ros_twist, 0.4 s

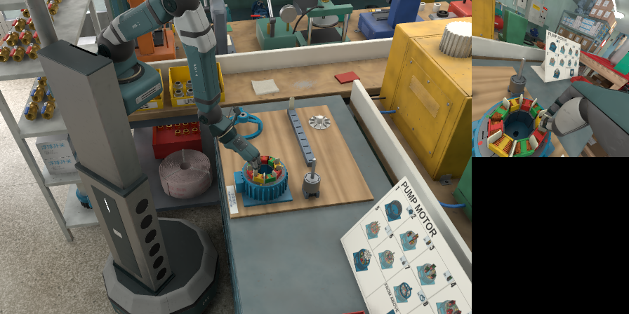R 137 -476 150, 28 -13 -95, -25 -97 6, 0, tips 15 40 124, 16 53 125, 6 45 62. Base. Camera -682 -1039 1113, 58 45 -68, 59 -81 -4

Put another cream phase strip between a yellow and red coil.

twist: {linear: {x: -0.008, y: -0.001, z: -0.059}, angular: {x: 0.00, y: 0.00, z: -0.02}}
gripper: {position: 0.000}
thumb: {thumb_x: 0.000, thumb_y: 0.000, thumb_z: 0.000}
index: {index_x: 0.000, index_y: 0.000, index_z: 0.000}
middle: {middle_x: 0.000, middle_y: 0.000, middle_z: 0.000}
cmd_vel: {linear: {x: 0.000, y: 0.000}, angular: {z: 0.000}}
